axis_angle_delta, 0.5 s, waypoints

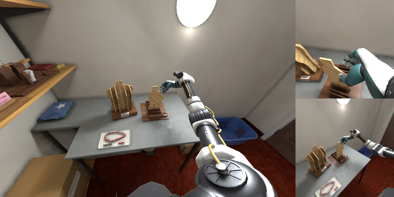R 598 -534 247, 29 64 -71, 91 -41 -1, 29, tips 16 26 124, 21 70 125, 4 71 125, -13 70 122, -27 72 109. Base. Head -33 36. Camera 79 -54 696, 66 -44 -61, -54 -84 1

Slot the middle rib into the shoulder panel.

position: 0.6 1.4 -1.3; rotation: 0.68 -0.36 -0.63 0.1; gripper: 2.2; thumb: 0.0 0.2 0.1; index: 0.0 -0.5 0.0; middle: 0.0 -0.5 0.0; ring: 0.0 -0.4 0.0; little: 0.0 -0.4 0.0
base: 0.0 0.0 0.0
